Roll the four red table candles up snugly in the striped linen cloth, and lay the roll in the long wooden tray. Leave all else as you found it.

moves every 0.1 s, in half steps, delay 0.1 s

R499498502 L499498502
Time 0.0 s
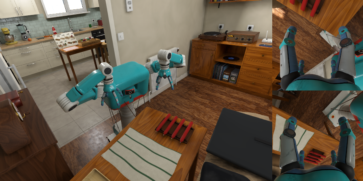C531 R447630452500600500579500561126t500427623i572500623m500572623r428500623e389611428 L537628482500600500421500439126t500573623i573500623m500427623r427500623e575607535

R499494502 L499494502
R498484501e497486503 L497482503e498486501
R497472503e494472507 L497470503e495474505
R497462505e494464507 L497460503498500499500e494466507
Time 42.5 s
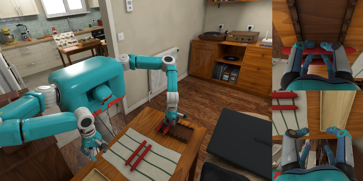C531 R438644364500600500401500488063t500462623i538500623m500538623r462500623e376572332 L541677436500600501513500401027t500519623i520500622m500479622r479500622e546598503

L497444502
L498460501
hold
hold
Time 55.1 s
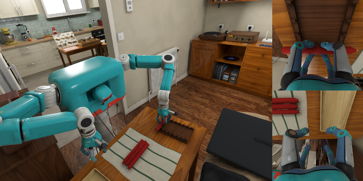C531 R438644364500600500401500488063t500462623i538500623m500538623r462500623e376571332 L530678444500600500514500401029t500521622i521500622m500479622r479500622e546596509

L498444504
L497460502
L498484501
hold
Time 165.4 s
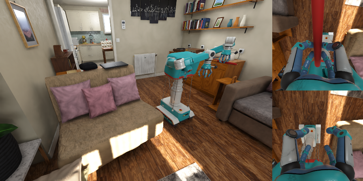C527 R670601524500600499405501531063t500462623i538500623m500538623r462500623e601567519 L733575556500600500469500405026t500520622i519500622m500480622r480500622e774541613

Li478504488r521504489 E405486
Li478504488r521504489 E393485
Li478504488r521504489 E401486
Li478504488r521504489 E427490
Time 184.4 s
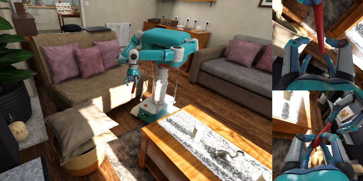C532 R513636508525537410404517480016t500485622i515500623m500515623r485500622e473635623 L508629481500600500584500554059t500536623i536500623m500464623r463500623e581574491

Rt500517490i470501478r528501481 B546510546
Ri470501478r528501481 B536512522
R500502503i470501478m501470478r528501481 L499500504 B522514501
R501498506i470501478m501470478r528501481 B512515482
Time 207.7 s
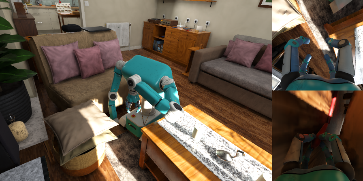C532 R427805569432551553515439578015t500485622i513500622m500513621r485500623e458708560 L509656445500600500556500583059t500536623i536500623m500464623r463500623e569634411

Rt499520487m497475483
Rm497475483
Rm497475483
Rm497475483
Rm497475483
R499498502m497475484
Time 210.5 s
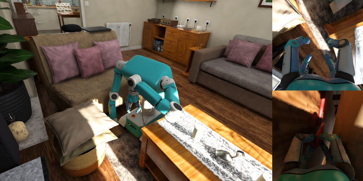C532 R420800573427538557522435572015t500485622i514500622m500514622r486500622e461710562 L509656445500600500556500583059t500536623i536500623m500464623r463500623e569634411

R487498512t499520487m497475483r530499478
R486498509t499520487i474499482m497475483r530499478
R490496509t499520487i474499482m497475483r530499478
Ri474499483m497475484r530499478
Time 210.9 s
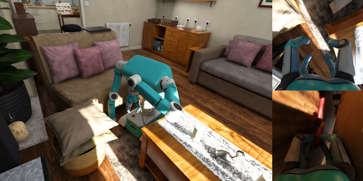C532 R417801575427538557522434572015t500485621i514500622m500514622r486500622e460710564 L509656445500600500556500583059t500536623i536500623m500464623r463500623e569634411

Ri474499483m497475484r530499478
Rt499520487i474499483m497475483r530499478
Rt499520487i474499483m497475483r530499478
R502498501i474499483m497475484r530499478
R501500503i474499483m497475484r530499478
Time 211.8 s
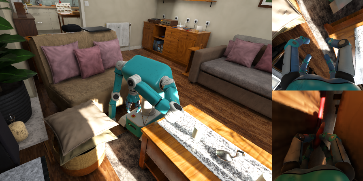C532 R416802576427538557522435572015t500485621i514500622m500514622r486500622e464711565 L509656445500600500556500583059t500536623i536500623m500464623r463500623e569634411

R540478445495500496500t499520487i474499483m497475484r530499478e457478466
R534464457t499520487i474499483m497475484r530499478
R523462474t499520487i474499483m497475484r530499478
R511478489500500500500t499520487i474499483m497475483r530499478
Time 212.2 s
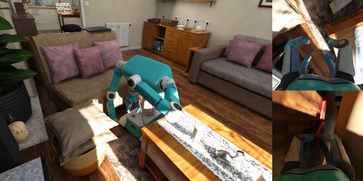C532 R422799568428542555520436575015t500485621i514500622m500514622r486500622e453706558 L509656445500600500556500583059t500536623i536500623m500464623r463500623e569634411

R503494499t499520487i474499483m497475483r530499478
Rt499520487i474499483m497475484r530499478
Rt499520487i474499483m497475484r530499478
Rt499520487i474499483m497475484r530499478
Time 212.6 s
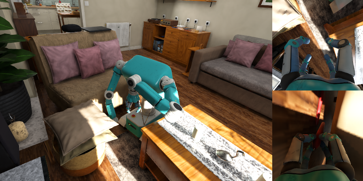C532 R424795565428543555519436575015t500485621i514500622m500514622r486500622e450704557 L509656445500600500556500583059t500536623i536500623m500464623r463500623e569634411

Rt499520487i474498483m497475484r530499478
Rt499520487i474498483m497475484r530499478
Rt499520487i474498483m497475484r530499478
Rt499520487i474498483m497475484r530499478
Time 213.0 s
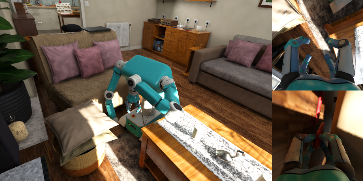C532 R424795565428543555519436575015t500485621i514500622m500514622r486500622e450704557 L509656445500600500556500583059t500536623i536500623m500464623r463500623e569634411

R499508504502496501500t499520487i474498483m497475484r530498478
R497516507502490501500t499520487i474498483m497475484r530498478
R489518513t499520487i474498483m497475484r530498478
R475514516499496502500t499520487i474498483m497475484r530498478
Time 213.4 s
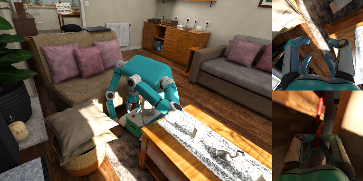C532 R424797566426542552516436575015t500485621i514500622m500514622r486500622e452706558 L509656445500600500556500583059t500536623i536500623m500464623r463500623e569634411

R469512520t499520487i474498483m497475484r530498478
R468510522t499520487i474498483m497475484r530498478
R476512519t499520487i474498483m497475484r530498478
R482510512t499520487i474498483m497475484r530498478
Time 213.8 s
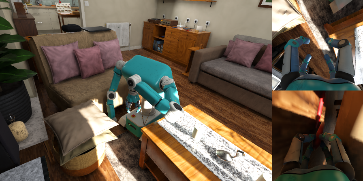C532 R417801571425542552516436575015t500485621i514500622m500514622r486500622e455708562 L509656445500600500556500583059t500536623i536500623m500464623r463500623e569634411

R499506502t499520487i474498483m497475484r530498478
R512502485499500497500t499520487i474498483m497475484r530498478
R527494470498500495500t499520487i474498483m496475484r530498478
R535484458496500494500t499520487i474498483m496475484r530498478
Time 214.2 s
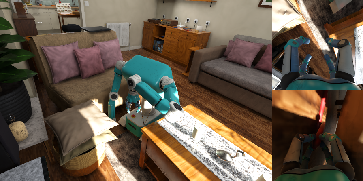C532 R417803569426543551515436575015t500485621i514500622m500514622r486500622e461710563 L509656445500600500556500583059t500536623i536500623m500464623r463500623e569634411

R541478456496500494500t499520487i474498483m496475484r530498478
R543478454496500494500t499520487i474498483m496475484r530498478
R543478454496500494500t499520487i474498483m496475484r530498478
R540476457496500494500t499520487i474498483m496475484r530498478
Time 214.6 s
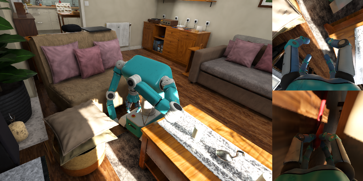C532 R425799560427547550512438577015t500485621i514500622m500514622r486500622e454705556 L509656445500600500556500583059t500536623i536500623m500464623r463500623e569634411

R530468467t499520487i474498483m496475484r530498478
R519462479t499520487i474498483m496475484r530498478
R510472491t499520487i474498483m496475484r530498478
Rt499520487i474498483m496475484r530498478
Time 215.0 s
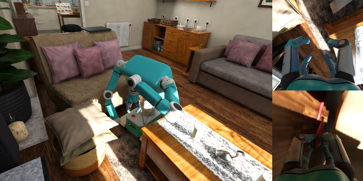C532 R432792553429551549510439579015t500485621i514500622m500513622r486500622e448700551 L509656445500600500556500583059t500536623i536500623m500464623r463500623e569634411

Rt499520487i474498483m496475484r530498478
Rt499520487i474498483m496475484r530498478
Rt499520487i474498483m496475484r530498478
Rt499520487i474498483m496475484r530498478
Rt499520487i474498483m496475484r530498478
Rt499520487i474498483m496475484r530498478
Rt499520487i474498483m496475484r530498478
Rt499520487i474498483m496475484r530498478
Rt499520487i474497483m496475484r530498478
Rt499520487i474497483m496475484r530498478
R496506499501500503500t499520487i474497483m496475484r530498478
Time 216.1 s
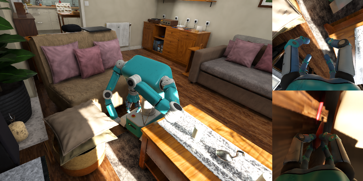C532 R432791553429550549511439578015t500485621i514500622m500513622r486500622e448700550 L509656445500600500556500583059t500536623i536500623m500464623r463500623e569634411

R485518499502498505500t499520487i474497483m496475484r530498478
R476524506504496506500t499520487i474497483m496475484r530498477
R471520515t499520487i474497483m496475484r530498477
R469516518t499520487i474497483m496475484r530498478
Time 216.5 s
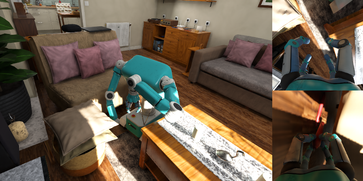C532 R428795554427547549511438577015t500485621i514500622m500513622r486500622e452702551 L509656445500600500556500583059t500536623i536500623m500464623r463500623e569634411

R468516518t499520487i474497483m496475484r529498479
R478518513t499520487i474497483m496475484r529497479
R496516500t499520487i474497483m496475484r529497479
R515506482498500499500t499520487i474497483m496475484r530497478
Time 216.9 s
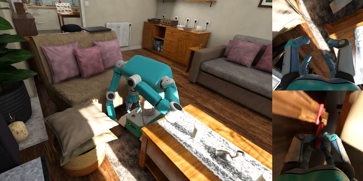C532 R423798557427547549511438577015t500485621i514500622m500513622r486500622e454705555 L509656445500600500556500583059t500536623i536500623m500464623r463500623e569634411

R537490461495500496500t499520487i474497483m496475484r530497478
R549476444494500493500t499520487i474497483m496475484r529497479
R555472440495500492500t499520487i474497483m497475484r529497479
R548468448t499520487i474497483m497475484r529497479
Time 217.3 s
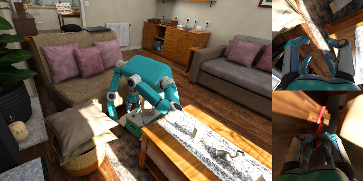C532 R431796547428552547509440579015t500485621i514500622m500513622r486500622e456703551 L509656445500600500556500583059t500536623i536500623m500464623r463500623e569634411

R531460465499500497500t499520487i474497483m497475484r530497478
R516462480t499520487i474497483m497475484r530497478
R505480491t499520487i474497483m497476484r529497479
R503496499t499520487i474497483m497476484r529497479
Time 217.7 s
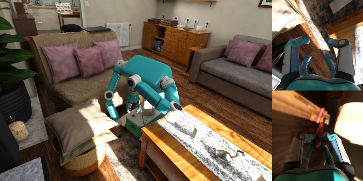C532 R437788540430554546507440580014t500485621i514500622m500513622r486500622e452698544 L509656445500600500556500583059t500536623i536500623m500464623r463500623e569634411

Rt499520487i474497483m497476484r529497479
Rt499520487i474497483m497476484r530497478
R500500500t499520487i474497483m497476484r530497478
Rt499520487i474497483m497476484r529497479e503492486
Rt499520487i474497483m497476484r529497479e507486475
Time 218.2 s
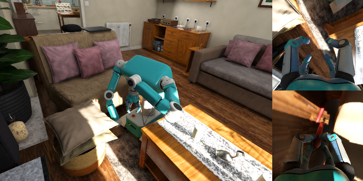C532 R437788541430554547507440580014t500485621i514500622m500513622r486500622e452698544 L509656445500600500556500583059t500536623i536500623m500464623r463500623e569634411

Rt499520487i474497483m497476484r529497479e509486476
Rt499520487i474497483m497476484r530497479e510488480
Rt499520487i474497483m497476484r530497479e508490484
Rt499520487i474497483m497476484r529497479
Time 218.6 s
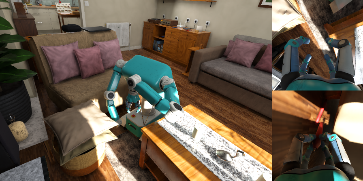C532 R437788540430554547507440580014t500485621i514500622m500514622r486500622e454694539 L509656445500600500556500583059t500536623i536500623m500464623r463500623e569634411

Rt499520487i474497483m497476484r529497479
Rt499520487i474497483m497476484r530497479
Rt499520487i474497483m497476484r530497478
Rt499520487i474497483m497476484r529497479
R496502505500498500500t499520487i474497483m497476484r529497479
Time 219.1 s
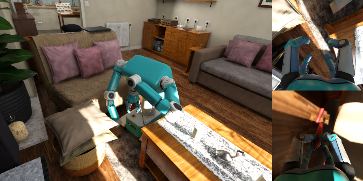C532 R437788540430554547508440580014t500485621i514500622m500514622r486500622e455694537 L509656445500600500556500583059t500536623i536500623m500464623r463500623e569634411

R481502521498492499500t499520487i474497483m497476484r529497479
R468502533497486497500t499520487i474497483m497476484r530497479e446492522
R464502538498486495500t499520487i474497483m497476484r530497478e438494532
R469506537498486495500t499520487i474497483m497476484r530497479e447498537
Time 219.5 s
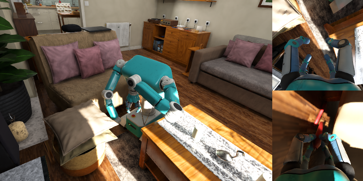C532 R432789545428556541500441581014t500485621i514500622m500514622r486500622e449693539 L509656445500600500556500583059t500536623i536500623m500464623r463500623e569634411

R479510537496486494500t499520487i474497483m497476484r529497479e460504538
R490516537497488492500t499520487i474497483m497476484r529497479e471510542
R496518533498488493500t499520487i474496483m497476484r530497478e479514543
R497516525498490495500t499520487i474496483m497476484r530497478e486514537
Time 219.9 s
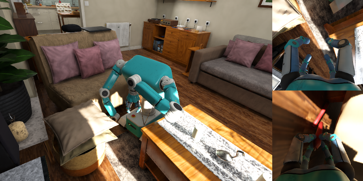C532 R428791552427560533491444582014t500485621i514500622m500514622r486500622e440693547 L509656445500600500556500583059t500536623i536500623m500464623r463500623e569634411

R502510507i474496482m497476484r530497478e495510519
R504502491500498500500i474496482m497476484r530497478
R505498482i474496482m497476484r529497478
R505498481i474496482m497476484r529497478
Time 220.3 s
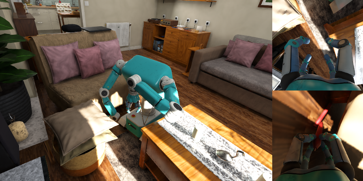C532 R429793554427562529485445582014t500485621i514500622m500514622r486500622e439695551 L509656445500600500556500583059t500536623i536500623m500464623r463500623e569634411

R508498479498498499500t499520487i474496483m497476484r529497479
R510498480t499520487i474496483m497476484r529497479
R508498479t499520487i474496483m497476484r529497479
R507498481501498498500t499520487i474496483m497476484r529497479
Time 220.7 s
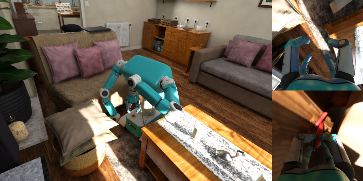C532 R430793549427563528484445582014t500485621i514500622m500514622r486500622e440694549 L509656445500600500556500583059t500536623i536500623m500464623r463500623e569634411

R505498481t499520487i474496483m497476484r529497479
R503500480498498499500t499520487i474496482m497476484r529496479
R503500480t499520487i474496482m497476484r529496479
R503500480500498500500t499520487i474496482m497476484r529496479
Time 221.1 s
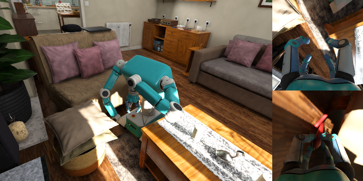C532 R431792545427563527483445582015t500485621i514500622m500513622r486500622e441694547 L509656445500600500556500583059t500536623i536500623m500464623r463500623e569634411

R502500479t499520487i474496483m497476485r529496479
R504498484499498502500t499520487i474496482m497476484r529496479
R513488494t499520487i474496482m497476484r529496479
R518476503500500504500t499520487i474496482m497476484r529496479
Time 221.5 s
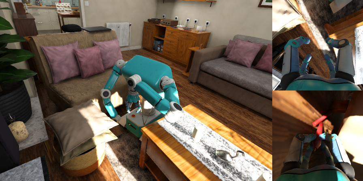C532 R432792541427563526482445582014t500485621i514500622m500513622r486500622e443694545 L509656445500600500556500583059t500536623i536500623m500464623r463500623e569634411

R519472505502500505500t499520487i474496482m497476484r529496479
R518476503502500505500t499520487i474496482m497476484r529496479
R510486502t499520487i474496482m497476484r529496479
Rt499520487i474496482m497476484r529496479
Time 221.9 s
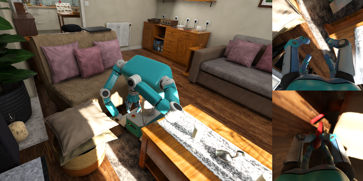C532 R435787542425561526483444581014t500485621i514500622m500513622r486500622e442692544 L509656445500600500556500583059t500536623i536500623m500464623r463500623e569634411

R500500500t499520487i474496482m497476484r529496479
Ri474496482m497476484r529496479
R504496500501498496500i474496482m497476484r529496479 L501504503502496501500
R516486502504492484500i474496482m497476484r529496479 L496506509507484498500e473480504
R526476506506488472500i474496482m497476484r529496479 L492508516510472497500e473472504
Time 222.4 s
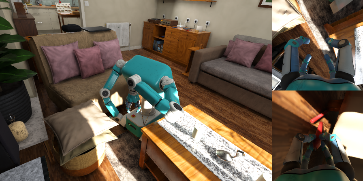C532 R436786542425561526483444581014t500485621i514500622m500513622r486500622e442691543 L509656445500600500555500583059t500536623i536500623m500464623r463500623e569634411

R530470505508486469500i474496482m497476484r529496479 L490506520511466498500e473472504
R533470504510484469500i474496482m497476484r529496479 L492508521514466497500t500499500i499500500m500501500r502500500e474474505
R531470503508484469500i474496482m497476484r529496479 L492508521514468497500t500494499i491500498m500509499r509500498e476470506
R529468503508486469500i474496482m497476484r529496479 L490508520511468498500t500499500i498500500m500501500r502500500e474476505
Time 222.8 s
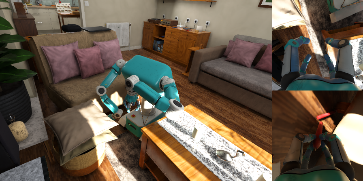C532 R443780543438575523461446575014t500485621i514500622m500513622r486500622e433683542 L506658450502600509534491594059t500536623i536500623m500464623r464500623e569629411

R527466502508484469500i474496482m497476484r529496479 L490510520511466498500t500500501m500500501e471492504
R527462497505482470500t499520487i474496482m497476485r529496479 L492510521514466497500t500501501i503500501e471500504
R526458495503480471500t499520487i474496482m497476485r529496479 L492508521514468497500
R524456492500478472500i474496482m497476484r529496479 L490508520513468499500
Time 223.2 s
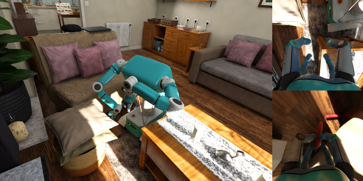C532 R449772543455587520440454566014t500485621i514500622m500513622r486500622e425673541 L504659455500598519509481598055t500534623i533500623m500466623r466500623e569627411

R523456490497478473500t499521486i474496482m497476484r529496479 L491510518511468498500
R522454487497478473500i474496482m497476484r529496479 L492508521511468498500
R521454489497476473500t499520487i474496482m497476484r529496479 L492508521514466497500
R521452489496476473500t499520487i473496482m497476484r529496479e468446516 L492510521514466497500
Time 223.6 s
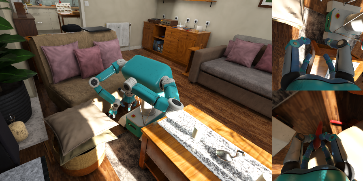C532 R454764541470594513424468556014t500486621i514500622m500514622r486500622e419662542 L502660459497596526487474596055t500534624i534500623m500466624r466500623e568628411

R522450487496478473500t499520487i473496482m497476484r529496479 L492510521511468498500
R520448486496478473500t499520487i473496482m497476484r529496479e464452538 L493510519511468498500
R519442484495478474500t499520487i473496482m497476484r529496479e461456551 L493508519513468499500
R519436479493478474500t499520487i473496482m497476484r529496479e466444545 L493508519513468499500
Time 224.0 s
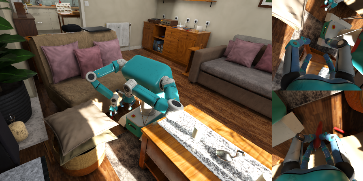C532 R459753539488599506410487542014t500485621i514500622m500514622r486500622e412650545 L499662464492594534463465586055t500534624i534500623m500466624r466500623e569630411

R518432475490480470500t499520487i473496482m497476484r529496479e472430540 L492510521512468496500
R515428473490482470500t499520487i473496482m497476484r529496479e475424542 L492512521512466496500e475512503
R515424473489482472500t499520487i473496482m497476484r529496479e479422543 L492510521513466499500
R515424473489480472500t499520487i473496482m497476484r529496479e483420543 L492510521513468499500
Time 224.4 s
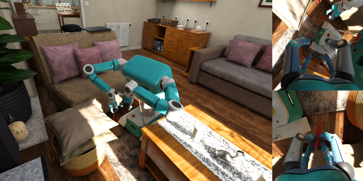C532 R464736533512599499404512525014t500486621i514500622m500514622r486500622e407636551 L496664469484590540440459568055t500534624i534500623m500466624r466500623e569632411

R516424474489480472500i473496482m497476484r529496479e489428545 L492510521512468496500
R517422472487482472500i473496482m497476484r529496479e489442556 L493510519512468496500
R514420469485484473500i473496482m497476484r529496479e489446562 L493508519511466498500
R512420464482486474500i473496482m497476484r529496479 L492508521511466498500
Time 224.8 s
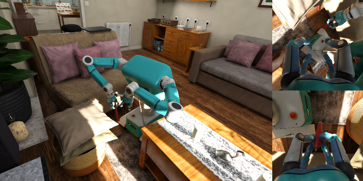C532 R468718527533594493406534509014t500486621i514500622m500514622r486500622e406620558 L494665474475586544424455547055t500534624i534500623m500466624r466500623e570634411

R509418459480488475500i473496482m497476484r529496479 L492508521513468499500
R506418457478490479500i473496482m497476484r529496479 L492508521514468497500
R503414454476494480500i473496482m497476484r529496479 L492506521512468496500
R502412451473496481500i473496482m497476484r529496479 L494506521511468498500
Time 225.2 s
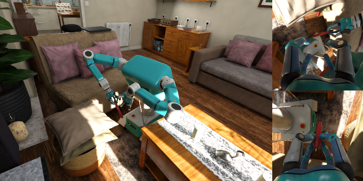C532 R469700518551585483414550494014t500486621i514500622m500514622r486500622e405612569 L491667478466583544414453522055t500534624i534500623m500466624r466500623e570635411

R502412451471496480500i473496481m497476484r529496479 L491508522513466499500
R501412453471496480500i473496481m497476484r529496479 L490510520514466497500
R499410452472498478500i473496481m497476484r529496479e493520551 L492508521512468496500
R498420456477498482500i473496481m497476484r529496479e495516541 L494506517511472498500
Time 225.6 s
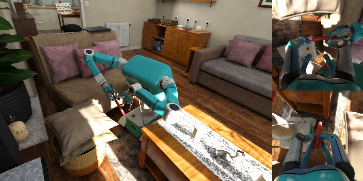C532 R469682509561573470421559482014t500486621i514500622m500514622r486500622e403614579 L489668483458580543411454498055t500534624i534500623m500466624r466500623e568637411

R499456476487498491500i473495481m497476484r529496479e497514531 L496504509506484500500
R501490492i473495481m497476483r529496479 L502504501503494499500
Ri473495481m497476483r529496479 L503500499
Ri473495481m497476484r529496479
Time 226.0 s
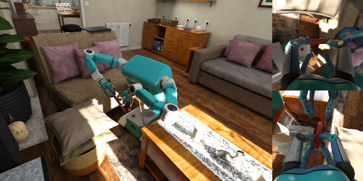C532 R468668501569562462428563472014t500486621i514500622m500514622r486500622e402614582 L487669486452578540412456481055t500534624i534500623m500466624r466500623e566638411

R504502500i473495481m497476484r529496479
Ri473495481m497476484r529496479
Ri473495481m497476484r529496479 L503502497
Ri473495481m497476484r529496479
Ri473495481m497476484r529496479
